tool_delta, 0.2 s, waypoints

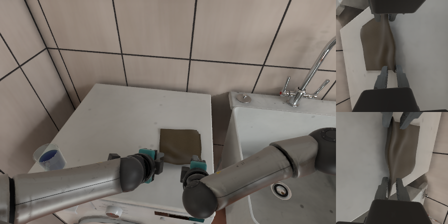R 93 523 318, 11 65 75, 10 -76 64, 17. L -19 520 326, 27 74 62, -11 66 -74, 17. Camera 553, 1 69 73, 100 -1 0

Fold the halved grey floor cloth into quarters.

R499489486504506500500 L492504495
